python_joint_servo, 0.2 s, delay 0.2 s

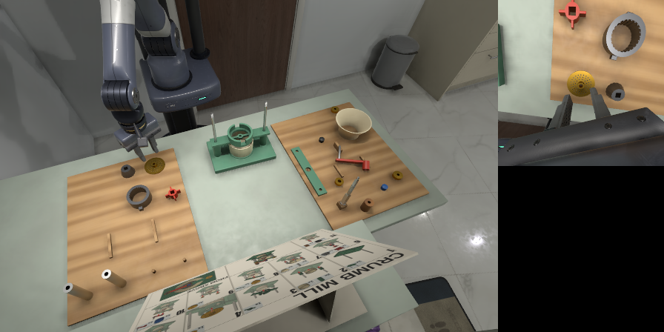R joints 22 32 96 0 52 -46, 445 -152 917, 0 0 -100, 42 -91 0, 35. Torso joints 495. Base. Camera 1039 -62 1582, -53 22 -82, 38 93 0
arm.servo_j([0.377, 0.566, 1.677, 0.002, 0.901, -0.810])
arm.gripper.move(0.035)
torso.move(0.495)
base.move(0.000, 0.000, 0.000)

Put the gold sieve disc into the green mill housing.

arm.servo_j([0.376, 0.631, 1.696, 0.000, 0.817, -0.808])
arm.gripper.move(0.038)
